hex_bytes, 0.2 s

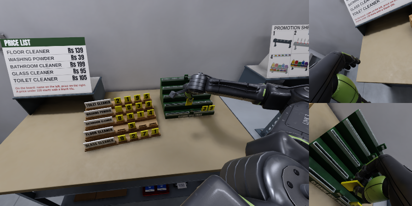R 194 427 539, 31 94 16, -17 -11 98, 1, tips 15 38 124, 24 53 125, 6 54 126, -10 42 56, -22 42 51. L -474 233 101, 0 100 0, 59 0 -81, 96, tips 15 12 123, 21 -106 124, 4 -106 125, -13 -107 122, -28 -104 102. Base. Head -36 40. Camera 569, 0 64 77, 100 0 0

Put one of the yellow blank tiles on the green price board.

6827EE94D7EB7F7852FFF800800800800800800800800800800800800800800800800800800800800800000800800800800800800800800800800800800800800800800800800800800
